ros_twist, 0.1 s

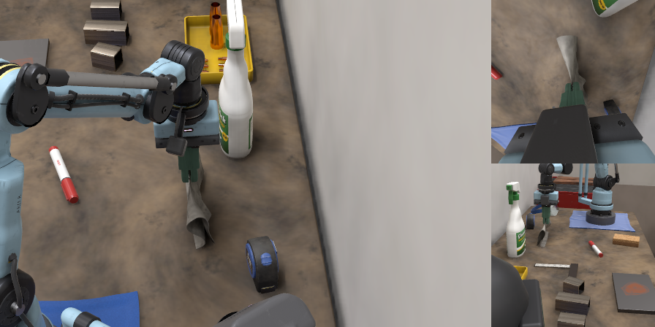R 389 55 86, 0 -1 -100, 73 -69 0, 2. Camera -246 -601 971, 55 47 -69, 65 -76 1

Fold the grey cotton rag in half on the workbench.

twist: {linear: {x: -0.145, y: 0.142, z: -0.088}, angular: {x: 0.00, y: 0.00, z: 0.00}}
gripper: {position: 0.006}
